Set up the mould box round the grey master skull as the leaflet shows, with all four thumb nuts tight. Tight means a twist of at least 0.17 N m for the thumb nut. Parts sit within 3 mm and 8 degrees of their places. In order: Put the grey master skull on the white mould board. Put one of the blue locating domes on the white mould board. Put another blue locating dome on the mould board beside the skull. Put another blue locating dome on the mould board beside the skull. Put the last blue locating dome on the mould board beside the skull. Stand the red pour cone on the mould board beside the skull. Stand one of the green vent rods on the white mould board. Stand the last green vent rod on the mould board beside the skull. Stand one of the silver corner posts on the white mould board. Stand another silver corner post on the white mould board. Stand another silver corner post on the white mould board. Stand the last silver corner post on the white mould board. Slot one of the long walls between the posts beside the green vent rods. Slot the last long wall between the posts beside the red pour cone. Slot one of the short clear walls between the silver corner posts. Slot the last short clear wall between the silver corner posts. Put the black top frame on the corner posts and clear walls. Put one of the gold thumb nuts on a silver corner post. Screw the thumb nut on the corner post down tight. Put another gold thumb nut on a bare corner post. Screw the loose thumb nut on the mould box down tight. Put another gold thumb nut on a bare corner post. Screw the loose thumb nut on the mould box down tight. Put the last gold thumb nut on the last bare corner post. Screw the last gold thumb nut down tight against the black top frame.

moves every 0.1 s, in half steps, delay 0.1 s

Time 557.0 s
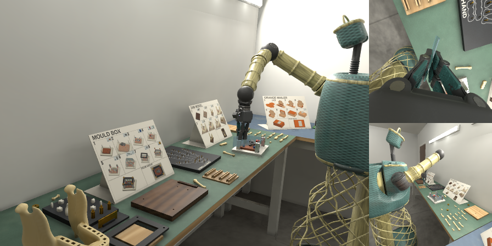C513 R584608675499600500464500593003e637491768

R531500586500538500500e542472558
R533500586500536500500e544472556
R531498586502536498500e546472552
R531498588502536498500e548474552
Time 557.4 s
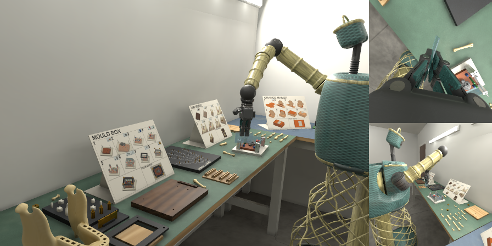C513 R591608692499600499488501599003e644487778

R533500590502538500500e552474554
R533500590500536500500
R533500588500532498500
R531500582502530498500e552482546
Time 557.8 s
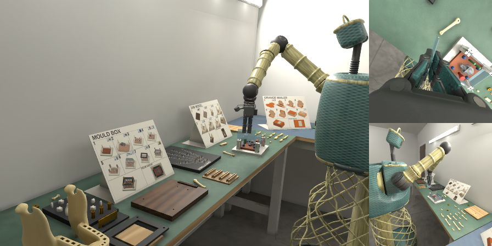C513 R599608714499600499519501598003e659480793

R526500576502526498500e546488542
R522504568502522500500e542490538
R522508560502520500500e534494530
R518516550502516500500
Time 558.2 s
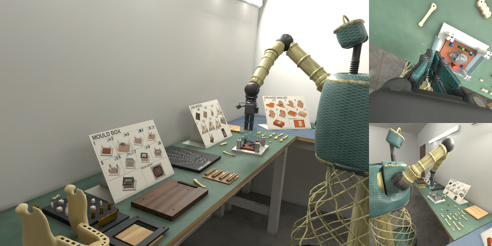C513 R604609728500600499536501593003e666478800

R514522536500510500500
R508528524
R502530512
R500528502
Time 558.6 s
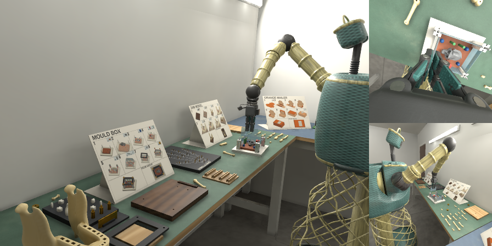C513 R607614737500600499543501590003e670479804

R500522498e484510496
R500512498e490508500
Re496504500
R502500500
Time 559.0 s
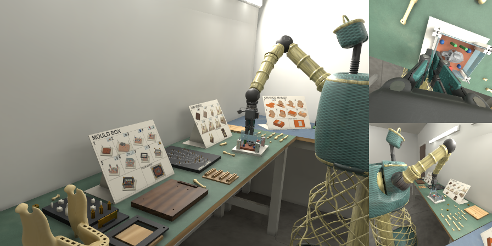C513 R607618737500600500543500590003e667481804

hold
hold
hold
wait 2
R500502500
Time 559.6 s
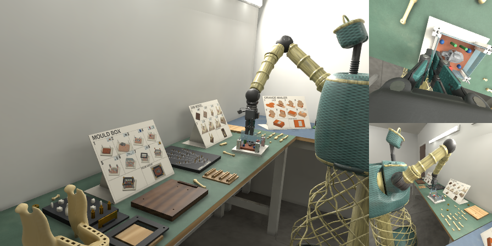C513 R607618737500600500543500590003e667481804

R498504502500502500500
R498506502
R500508500
R500508498
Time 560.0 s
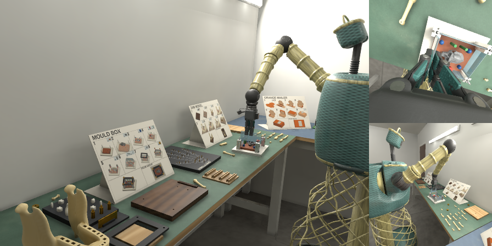C513 R607620738500600500544500590003e666481804

R500508498
R500508500
R500508500
R500506500
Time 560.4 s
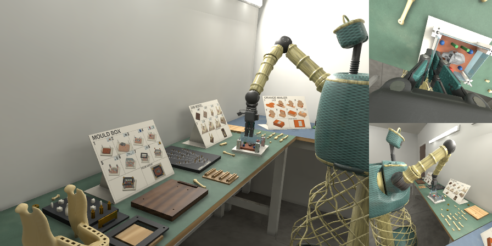C513 R607622737500600500544500590003e665482803

hold
hold
hold
R500510498
R500522498e484514496
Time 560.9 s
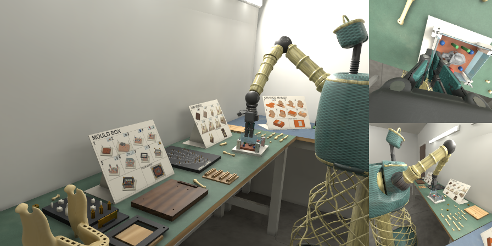C513 R607622737500600500544501590003e664482802

R500532500e480518496
R500536500e478518494
R500532500e480516492
R500528498e482514490
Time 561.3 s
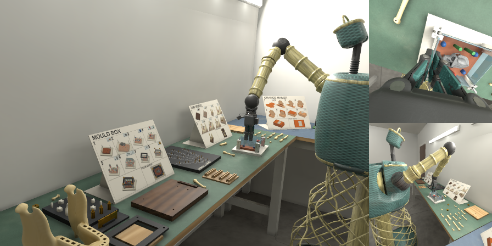C513 R607629738500600500544500590003e661485802

R500524498e484512492
R500520500e488508494
R500514500e490508496
R500512498
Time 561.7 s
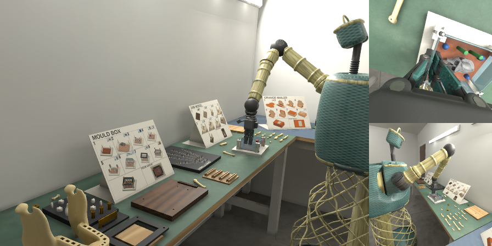C513 R607635737500600500544500590003e657488800

R500506498
hold
hold
R500500500
hold
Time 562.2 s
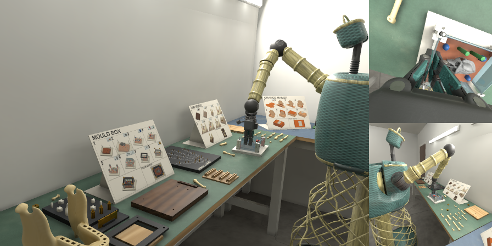C513 R607635737500600500544500590003e656488800

hold
hold
R500500498500500500514
R500500498500500500506
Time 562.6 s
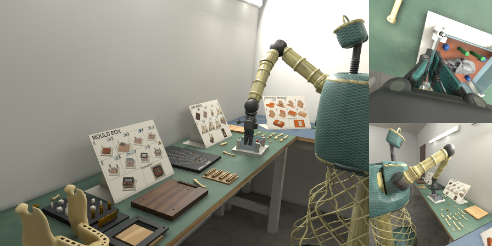C513 R607635737500600500544500590003e657488800

hold
R500500500
hold
hold
R500492500
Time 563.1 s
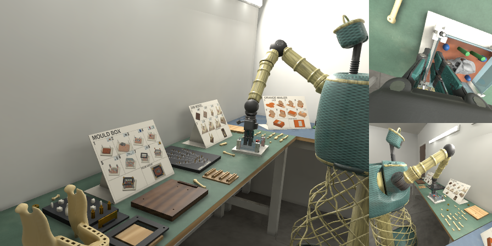C513 R607635737500600500544500590012e656488800

R500476500
R502456500
R504434504e542472520
R510430516e554474532
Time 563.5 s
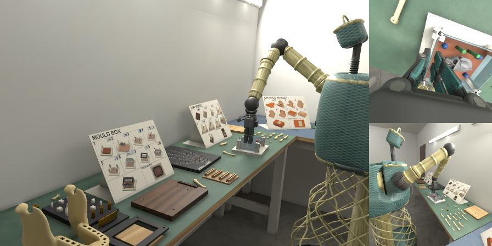C513 R607630737500600500544501590012e660485801

R524446542e564480544
R534470560e566490550
R532486560500500498500e556496544
R526496548e542500534
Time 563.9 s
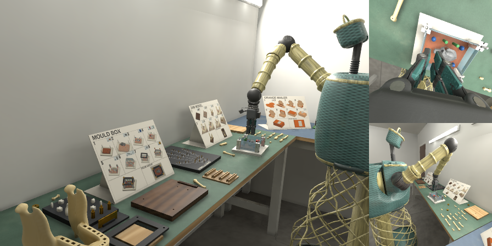C513 R613618747499600499544501590012e676480812

R520500534e530502526
R512500524e520500516
R506500512e508500506
Re502500502
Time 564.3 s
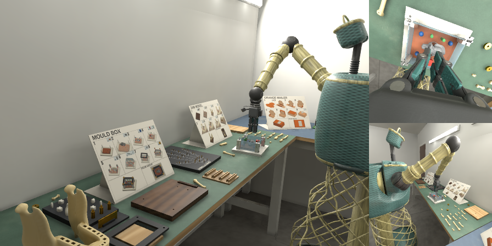C513 R616618754500600499544501590012e681481816

hold
hold
B500500501
B500500507
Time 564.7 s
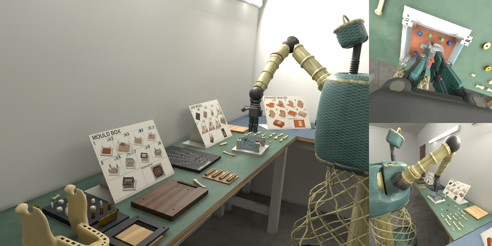C513 R617618754500600500544500590012e681481816

B500500516
B500500525
B500500534
B500500543
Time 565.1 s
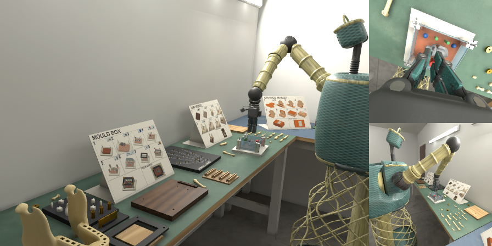C513 R613618749500600500540500592012e675481814

R500498498 B500500551
R498500496 B500500558
B500500564
B500500569
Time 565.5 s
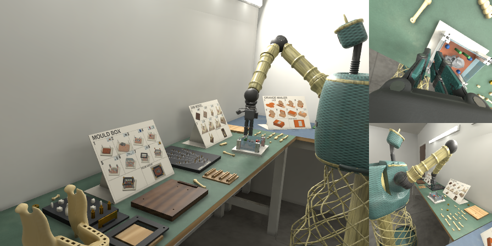C513 R602618726500600500523500597012e648481798

R500498498 B500500574
B500500577
B500500579
B500500582
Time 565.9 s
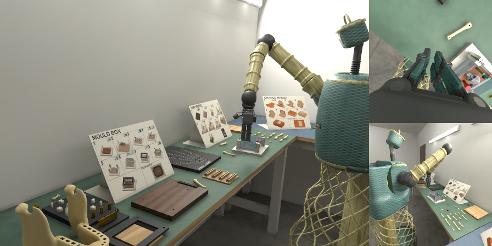C513 R594618698500600500504500600012e629481781

B500500582
B500500579
B500500578
B500500574
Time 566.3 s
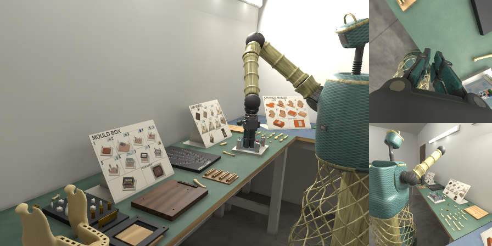C513 R593618663500600500479500598012e606481751

B500500570
B500500564
B500500558
B500500552
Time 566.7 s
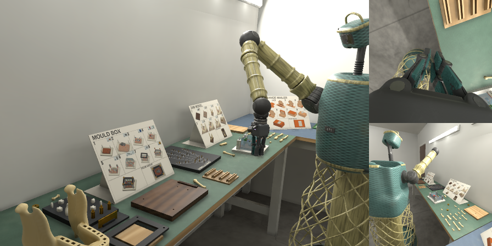C513 R600618629500600500457500590012e590480715

R500500502 B500500544
B500500535
B500500527
B500500517
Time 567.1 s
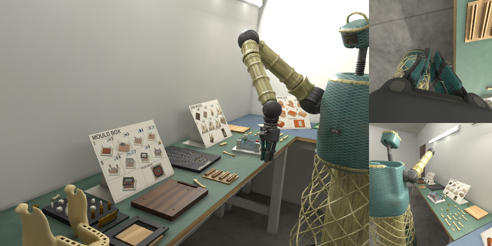C513 R606618614500600500447500585012e587480701

R500500504 B500500508
B504500504
R500498502 B514500506
B525500511
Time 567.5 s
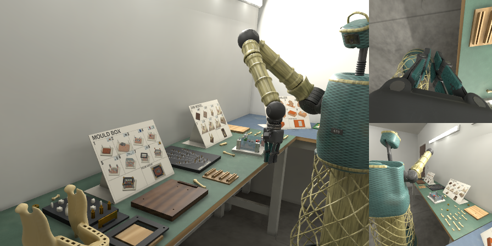C513 R608618610500600500444500583012e586480696

B535501517
B544501522
R502500496 B551501524
B558502528
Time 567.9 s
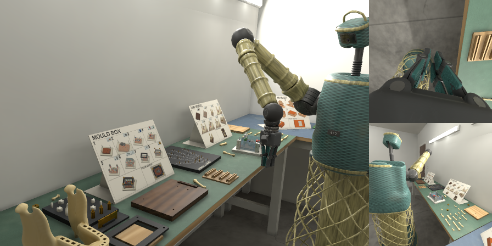C513 R598618590500600500439500579012e569480672

B562502531
B563502530
B562502531
B559502529
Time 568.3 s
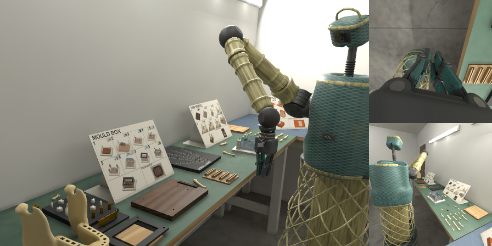C513 R588618563500600500433500574012e554480646

B555501526
B547501522
B538501520
B528501514
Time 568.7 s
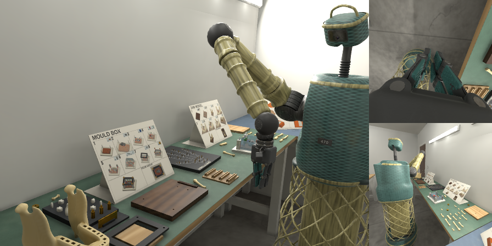C513 R579618533501600500426500568012e537480611

R502498504 B517500508
hold
hold
hold
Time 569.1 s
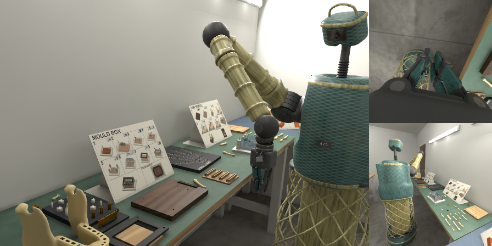C513 R577618527501600500425500566012e534480606

hold
hold
hold
hold
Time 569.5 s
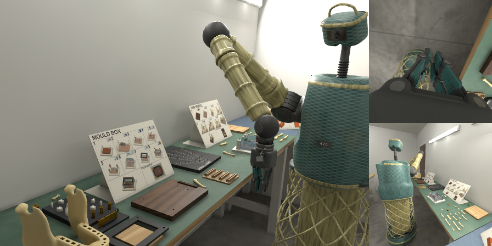C513 R577618527500600500425500566012e534480605

R482500492
R462500478500498500500
R440500468e476524510
R426500462500496500500e472532512
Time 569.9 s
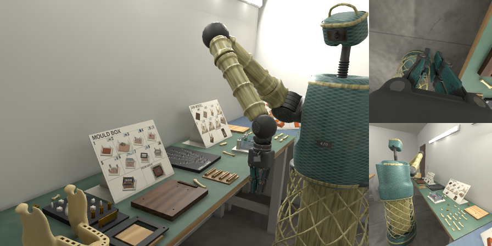C513 R571618524500600500424500565012e532483607

R414500457500494500500e472534508
R406498453e474534504
R404498451500496502500e476534500
R402500451500494502500e478536496
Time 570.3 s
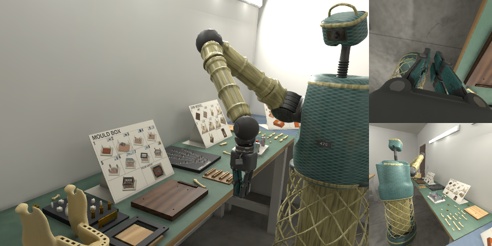C513 R554618516501600500423501563012e527489608

R404500451498494502500e480536492
R402500449498494502500e482536488
R404500451500494502500e486536482
R404500451500494502500e488536478
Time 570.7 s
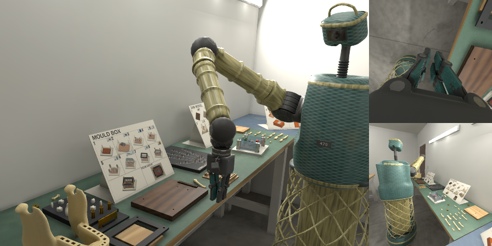C513 R530618504501600500419500559012e521500605

R404498451498494502500e488536476
R406500451498494502500e490538472
R410500453498494502500e494538466
R416502457498494502500e496538466
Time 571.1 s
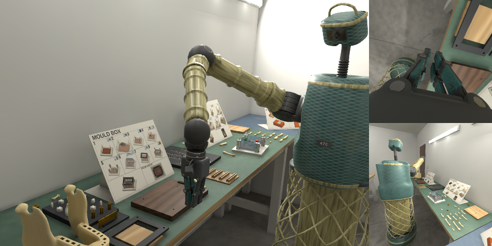C513 R511618495501600500417500556012e519506601

R424504460500496502500e498538466
R430508462500496502500
R438514466
R446518470498498502500
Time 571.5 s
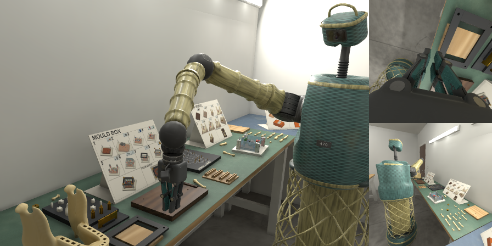C513 R494619486501600501415500553012e519515593

R458522476
R466526482
R478530486
R488528490e496526490
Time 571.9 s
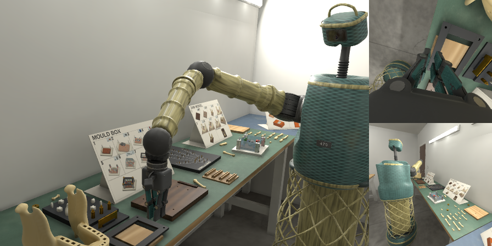C513 R483624481500600500415500552012e519523587

R496524496500498500500
R500516500
R502510500
hold
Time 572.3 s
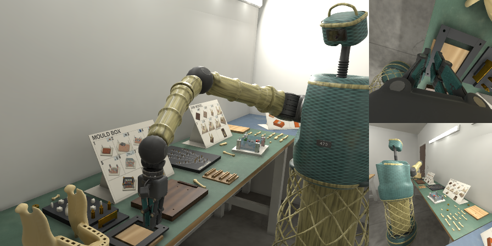C513 R481629480500600500414500551012e518528585

hold
hold
hold
R500514512500502500530
R498530524
